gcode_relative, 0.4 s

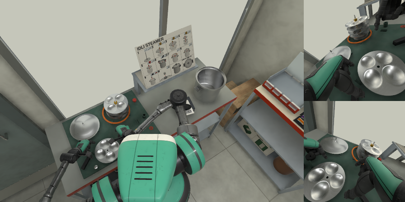R 381 33 123, 5 27 -96, 99 -15 1, 61, tips 14 -5 124, 15 99 125, 6 43 74, -10 40 66, -21 39 60. L 427 205 47, -12 -23 -97, -86 50 -2, 59, tips 15 6 125, 15 -93 127, 6 -43 72, -10 -41 64, -22 -39 58. Base. Camera -116 91 1252, 46 -28 -84, -52 -86 0

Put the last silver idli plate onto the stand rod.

T1 G91 G1 X-7.9 Y3.6 Z-65.8 A-0.3 B0.1 C-0.4 S60.8
T2 G91 G1 X0.0 Y0.0 Z0.0 A0.0 B0.0 C0.0 S58.9
